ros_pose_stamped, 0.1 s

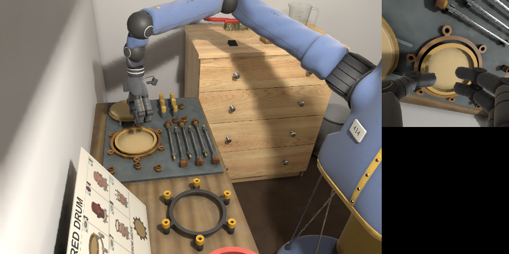R 776 -442 96, 3 18 -98, -32 93 16, 30, tips 0 -27 159, 15 26 160, -15 26 160. Base. Camera 810 571 782, -19 -79 -58, -98 21 3
pose: {position: {x: 0.7760, y: -0.4421, z: 0.0962}, orientation: {x: -0.160, y: 0.983, z: 0.085, w: 0.031}}
gripper: {position: 0.0298}
thumb: {thumb_x: 0.0000, thumb_y: -0.0267, thumb_z: 0.1590}
index: {index_x: 0.0152, index_y: 0.0256, index_z: 0.1601}
middle: {middle_x: -0.0152, middle_y: 0.0256, middle_z: 0.1601}
base: {forward: 0.0000, left: 0.0000, turn_left: 0.000}

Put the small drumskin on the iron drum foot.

pose: {position: {x: 0.7837, y: -0.4441, z: 0.0994}, orientation: {x: -0.165, y: 0.985, z: 0.052, w: 0.025}}
gripper: {position: 0.0300}
thumb: {thumb_x: 0.0000, thumb_y: -0.0270, thumb_z: 0.1585}
index: {index_x: 0.0152, index_y: 0.0254, index_z: 0.1599}
middle: {middle_x: -0.0152, middle_y: 0.0254, middle_z: 0.1599}
